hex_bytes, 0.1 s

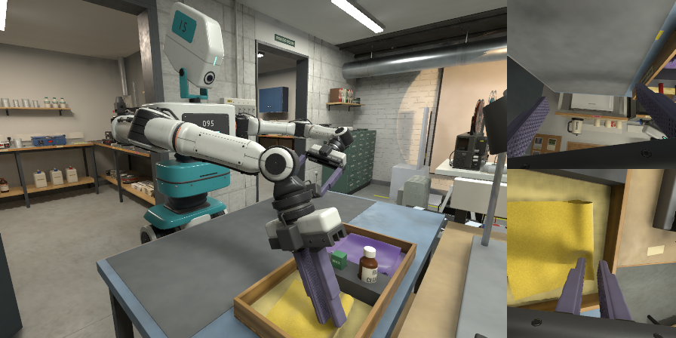R 122 313 340, 30 91 -29, 62 -41 -67, 18. L 167 218 794, -66 56 -50, 70 21 -68, 128. Base. Camera 364, 0 20 98, 100 1 0

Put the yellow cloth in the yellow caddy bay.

8018037C6800800800DB5800800800800800800000800800800
